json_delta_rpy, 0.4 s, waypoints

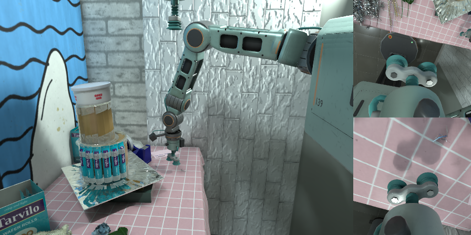R 502 -464 33, 0 0 -100, 64 -77 1, 40. L 451 -82 541, 0 0 -100, 0 -100 0, 40. Camera 390 513 514, 9 -95 -28, -100 -10 0

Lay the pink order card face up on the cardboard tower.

{"right": {"position": {"x": -18.9, "y": -47.2, "z": -0.7}, "rotation": {"roll": 0.0, "pitch": 0.0, "yaw": 0.7}}, "left": {"position": {"x": -0.3, "y": -1.0, "z": 0.0}}}
